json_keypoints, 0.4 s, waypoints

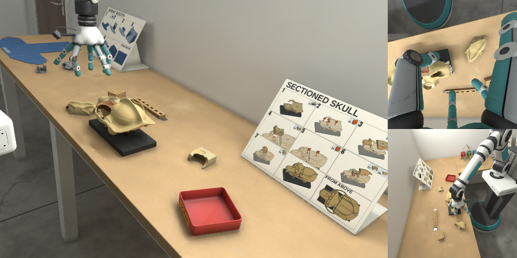R 547 234 1079, -5 -9 -99, 96 29 -7, 92, tips 0 -54 147, 113 -36 129, 32 43 146, -32 44 146, -113 -36 129. Base. Camera -46 -749 1461, 69 56 -46, 67 -74 11
{"arm": {"points": [553.3, 244.2, 1198.2, 493.6, 218.0, 1082.9, 600.4, 249.9, 1074.6], "thumb": [0.0, -53.6, 146.9], "index": [112.6, -36.5, 129.1], "middle": [31.5, 43.4, 146.4], "ring": [-32.1, 44.0, 146.5], "little": [-112.7, -36.4, 129.0]}, "base": [0.0, 0.0, 0.000]}

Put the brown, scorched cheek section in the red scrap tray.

{"arm": {"points": [545.4, 183.4, 1198.8, 506.9, 135.4, 1081.5, 581.5, 219.4, 1076.5], "index": [112.5, -36.8, 128.9], "middle": [32.1, 44.5, 146.4], "ring": [-32.5, 44.7, 146.5], "little": [-112.9, -36.4, 128.9]}}
